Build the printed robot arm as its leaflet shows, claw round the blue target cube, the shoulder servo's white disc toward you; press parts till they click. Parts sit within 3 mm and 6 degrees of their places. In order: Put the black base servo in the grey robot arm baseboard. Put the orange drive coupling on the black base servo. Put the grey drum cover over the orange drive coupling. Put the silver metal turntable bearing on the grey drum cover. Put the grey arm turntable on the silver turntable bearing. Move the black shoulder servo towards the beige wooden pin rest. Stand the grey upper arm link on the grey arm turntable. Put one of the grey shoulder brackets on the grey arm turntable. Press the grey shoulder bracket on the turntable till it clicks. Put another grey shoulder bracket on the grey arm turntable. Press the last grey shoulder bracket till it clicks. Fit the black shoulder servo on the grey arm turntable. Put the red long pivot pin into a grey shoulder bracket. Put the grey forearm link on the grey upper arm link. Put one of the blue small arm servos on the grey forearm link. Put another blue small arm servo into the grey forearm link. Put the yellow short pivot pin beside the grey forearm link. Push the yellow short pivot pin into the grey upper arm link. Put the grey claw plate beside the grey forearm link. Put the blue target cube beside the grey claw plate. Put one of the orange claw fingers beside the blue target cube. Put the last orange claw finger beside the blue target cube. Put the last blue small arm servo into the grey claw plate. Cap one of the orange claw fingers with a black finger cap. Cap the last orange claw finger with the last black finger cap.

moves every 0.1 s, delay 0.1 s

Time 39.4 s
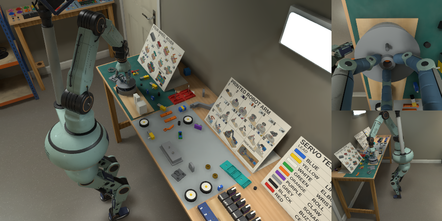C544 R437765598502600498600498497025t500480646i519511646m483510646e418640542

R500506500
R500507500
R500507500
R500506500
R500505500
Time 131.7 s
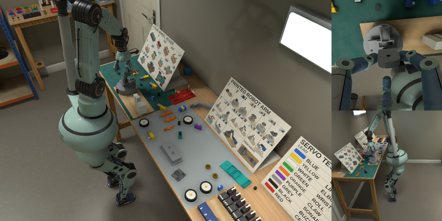C544 R440745597503600497489497401048t500476646i526515648m464521647e415626537

R500472500
R500481501
R500489501
R500495500
hold
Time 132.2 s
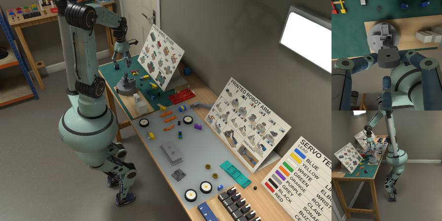C544 R439731597503600496489497401048t500476646i526515648m464521647e412626529

hold
hold
B496501500
B487504500
B473509500
B460513500
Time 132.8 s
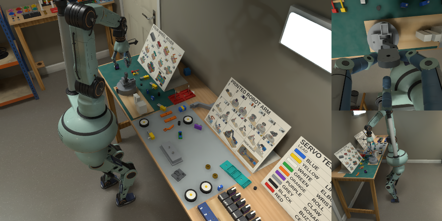C544 R438731597502600496489496401048t500476646i526515648m464521647e410626528

B450517500
B444518500
B444518500
B447518500
B454516500
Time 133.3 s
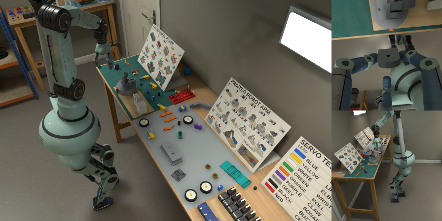C544 R410731592503600496489496401048t500476646i526515648m464521647e382626523

B464512500
B476507500
R503500500
hold
hold
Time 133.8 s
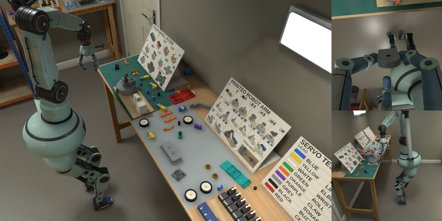C544 R391730588503600496489497401048t500476646i526515648m464521647e365626520

hold
hold
hold
hold
hold
